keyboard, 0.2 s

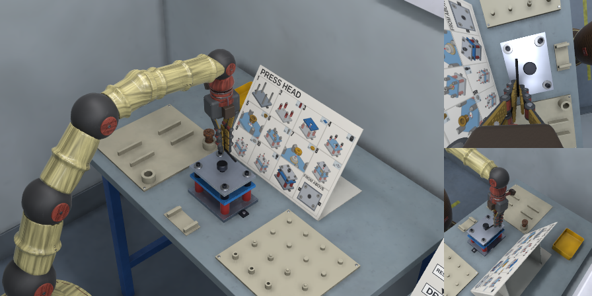R -11 1321 1549, 2 100 -3, -87 0 -49, 5. Base. Camera 1470, -1 65 76, 100 1 0

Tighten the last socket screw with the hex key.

> r1 x5
